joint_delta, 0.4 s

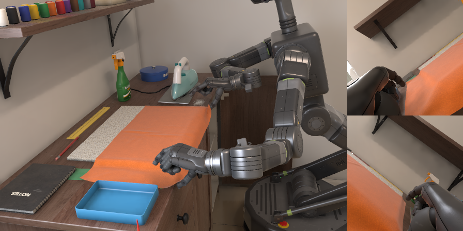R joints 85 -12 -94 113 -9 -112 87, 426 187 837, 65 15 -74, 73 17 67, 56, tips 15 -2 124, 15 95 125, 6 44 74, -10 40 66, -21 39 60. L joints 24 56 61 56 90 -84 -68, 423 728 834, 65 -12 -75, -74 13 -67, 48, tips 15 -4 124, 15 -89 125, 6 -44 74, -10 -40 66, -21 -39 60. Torso joints 129. Camera 195 1443 1301, 25 -89 -38, -97 -24 -7

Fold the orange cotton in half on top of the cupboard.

R484500501500483501489494t500506500i500494500m500500500r500500500l500500500 L496497505499500499496494t500494500i500505500m500500500r500500500l500499500
